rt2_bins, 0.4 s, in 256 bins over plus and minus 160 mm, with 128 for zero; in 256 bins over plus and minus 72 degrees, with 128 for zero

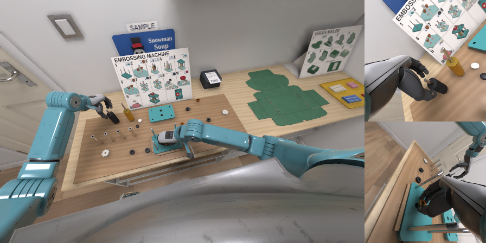R 361 -1 48, 19 3 -98, 34 93 10, 13, tips 15 33 124, 24 61 125, 6 61 125. L 575 266 119, 0 0 -100, -99 16 0, 49, tips 15 -15 124, 24 -79 125, 6 -79 125. Base. Camera 112 -17 624, 52 -13 -85, -24 -97 0

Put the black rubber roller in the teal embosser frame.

0 128 127 124 128 128 128 254 128 128 128 128 129 128 128 129 128 129 127 121 128 128 128 164 129 119 127 128 132 128 128 132 128 128 128 128
